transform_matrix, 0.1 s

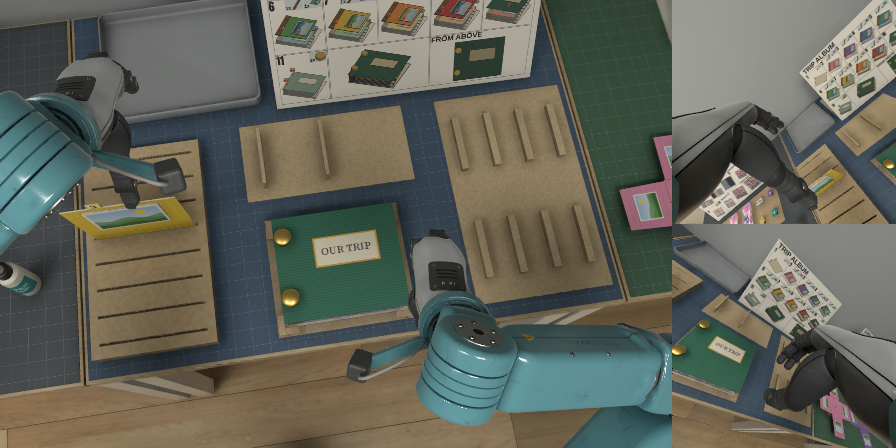R 412 -263 238, 0 0 -100, 97 -22 0, 42, tips 16 20 124, 23 76 125, 7 77 125. L 565 17 398, 0 0 -100, -100 0 0, 96, tips 15 12 123, 21 -106 124, 4 -106 125. Base. Camera 275 -143 979, 29 -4 -95, -14 -99 0
right matrix: 0.223 0.975 -0.001 0.412 0.975 -0.223 -0.003 -0.263 -0.003 0.000 -1.000 0.238; gripper: 0.042; thumb: 0.016 0.020 0.124; index: 0.023 0.076 0.125; middle: 0.007 0.077 0.125
left matrix: 0.001 -1.000 -0.001 0.565 -1.000 -0.001 0.001 0.017 -0.001 0.001 -1.000 0.398; gripper: 0.096; thumb: 0.015 0.012 0.123; index: 0.021 -0.106 0.124; middle: 0.004 -0.106 0.125
base: 0.000 0.000 0.000

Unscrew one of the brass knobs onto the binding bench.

right matrix: 0.300 0.954 -0.001 0.423 0.954 -0.300 -0.003 -0.228 -0.003 0.000 -1.000 0.222; gripper: 0.050; thumb: 0.015 0.015 0.124; index: 0.024 0.079 0.126; middle: 0.007 0.079 0.125
left matrix: 0.001 -1.000 0.000 0.565 -1.000 -0.001 0.000 0.017 0.000 0.000 -1.000 0.398
